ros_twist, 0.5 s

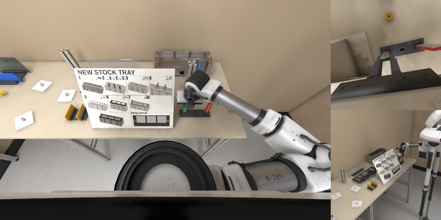R 605 -106 89, 26 1 -97, 0 -100 -1, 21. Base. Head 0 57. Camera 240 0 614, 54 0 -84, 0 -100 0

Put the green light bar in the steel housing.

twist: {linear: {x: 0.002, y: -0.001, z: 0.057}, angular: {x: 0.00, y: 0.00, z: 0.00}}
gripper: {position: 0.000}
cmd_vel: {linear: {x: 0.000, y: 0.000}, angular: {z: 0.000}}
head: {pan: 0.00, tilt: 0.00}
